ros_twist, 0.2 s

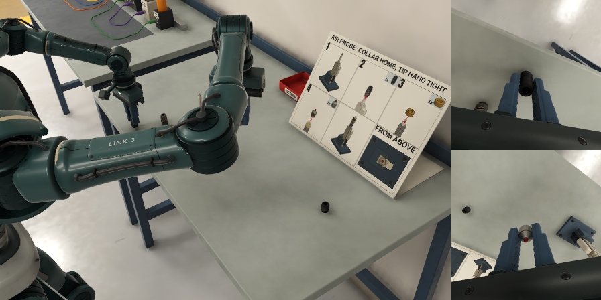R 520 -230 258, 0 0 -100, -57 82 0, 18. L 495 260 35, 0 0 -100, 0 100 0, 18. Base. Camera -33 -880 850, 48 62 -62, 75 -66 -7

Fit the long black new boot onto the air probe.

right_twist: {linear: {x: 0.000, y: 0.000, z: 0.000}, angular: {x: 0.00, y: 0.00, z: 0.00}}
right_gripper: {position: 0.000}
left_twist: {linear: {x: 0.000, y: -0.002, z: 0.077}, angular: {x: 0.00, y: 0.00, z: 0.00}}
left_gripper: {position: 0.000}
cmd_vel: {linear: {x: 0.000, y: 0.000}, angular: {z: 0.00}}
